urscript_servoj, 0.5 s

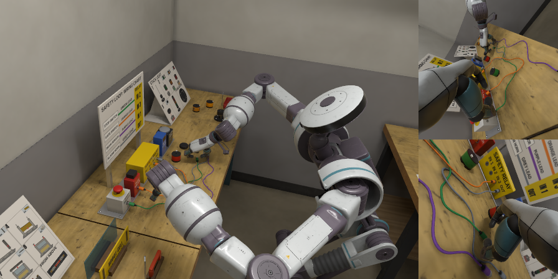R joints -37 114 63 132 40 -77 58, 668 -312 825, 11 -42 -90, 98 18 3, 20, tips 24 28 134, 26 83 135, 9 55 85. L joints 116 49 -67 96 109 -64 -67, 807 128 950, 39 -16 -90, 21 97 -9, 15, tips 24 -33 133, 26 -83 135, 9 -54 92. Torso joints 273. Base. Camera 638 1125 1838, -2 -85 -53, -100 -3 8
servoj([-0.6425, 1.9928, 1.1074, 2.3112, 0.7050, -1.3376, 1.0061]) # right
rq_move(211) # right
set_thumb([0.024, 0.028, 0.134]) # right
set_index([0.026, 0.083, 0.135]) # right
set_middle([0.009, 0.055, 0.085]) # right
servoj([2.0329, 0.8534, -1.1778, 1.6770, 1.9086, -1.1171, -1.1677]) # left
rq_move(223) # left
set_thumb([0.024, -0.033, 0.133]) # left
set_index([0.026, -0.083, 0.135]) # left
set_middle([0.009, -0.054, 0.092]) # left
set_torso([0.273])
set_base([0.000, 0.000, 0.0000])

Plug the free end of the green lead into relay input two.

servoj([-0.5946, 1.9727, 1.1241, 2.3232, 0.7579, -1.3399, 0.9479]) # right
rq_move(221) # right
set_thumb([0.024, 0.033, 0.133]) # right
set_middle([0.009, 0.055, 0.092]) # right
servoj([2.0409, 0.8528, -1.1739, 1.6763, 1.9129, -1.1246, -1.1644]) # left
rq_move(222) # left
set_torso([0.269])
set_base([0.000, 0.000, -0.0001])
